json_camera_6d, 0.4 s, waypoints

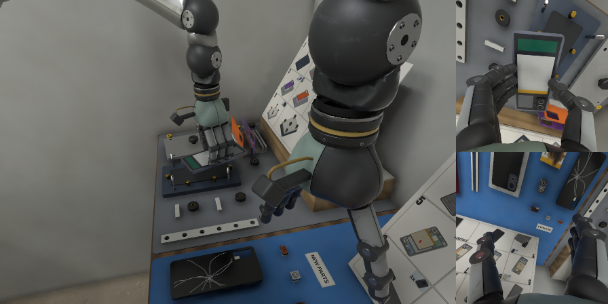R 113 107 331, 5 85 53, -57 -41 71, 126, tips 0 -75 145, 23 74 147, 0 74 147, -23 74 147. L -40 -3 702, 5 85 53, -51 -43 74, 53, tips 0 37 145, 23 -34 147, 0 -34 147, -23 -34 147. Base. Camera 464, -5 -85 -53
{"right": {"position": [0.113, 0.107, 0.331], "rotation": [-0.823, 0.331, -0.462, -0.567, -0.411, 0.714], "gripper": 0.126, "thumb": [0.000, -0.075, 0.145], "index": [0.023, 0.074, 0.147], "middle": [0.000, 0.074, 0.147], "ring": [-0.023, 0.074, 0.147]}, "left": {"position": [-0.040, -0.003, 0.702], "rotation": [-0.860, 0.303, -0.410, -0.508, -0.433, 0.745], "gripper": 0.053, "thumb": [0.000, 0.037, 0.145], "index": [0.023, -0.034, 0.147], "middle": [0.000, -0.034, 0.147], "ring": [-0.023, -0.034, 0.147]}, "base": [0.000, 0.000, 0.000]}

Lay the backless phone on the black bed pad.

{"right": {"position": [0.112, 0.108, 0.331], "rotation": [-0.823, 0.332, -0.462, -0.567, -0.411, 0.714], "gripper": 0.126, "thumb": [0.000, -0.075, 0.145], "index": [0.023, 0.074, 0.147], "middle": [0.000, 0.074, 0.147], "ring": [-0.023, 0.074, 0.147]}, "left": {"position": [-0.075, 0.000, 0.719], "rotation": [-0.970, 0.167, -0.179, -0.240, -0.505, 0.829], "gripper": 0.038, "thumb": [0.000, 0.013, 0.139], "index": [0.023, -0.022, 0.145], "middle": [0.000, -0.022, 0.145], "ring": [-0.023, -0.021, 0.145]}, "base": [0.000, 0.000, 0.000]}
